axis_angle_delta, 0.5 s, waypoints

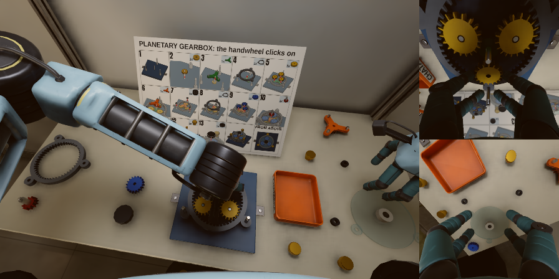R 293 -374 135, 0 0 -100, 80 -61 0, 56, tips 19 -36 131, 19 36 131, -19 36 131, -19 -35 131. L 336 -33 60, 36 -7 -93, 18 98 0, 42, tips 18 28 131, 19 -30 131, -19 -16 129, -19 16 129. Base. Head -1 56. Camera 124 -4 539, 56 -1 -83, -2 -100 0

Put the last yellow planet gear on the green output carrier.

right position: 0.0 0.0 0.0; gripper: 5.6; thumb: 0.0 0.0 0.0; index: 0.0 0.1 0.0; middle: 0.0 0.0 0.0; ring: 0.0 0.0 0.0
left position: 0.0 0.0 -0.6; rotation: -0.72 -0.60 0.33 0.1; gripper: 2.7; thumb: 0.0 -0.7 -0.1; index: 0.1 1.2 -0.3; middle: 0.0 0.0 0.0; ring: 0.0 0.0 0.0
base: 0.0 0.0 0.0
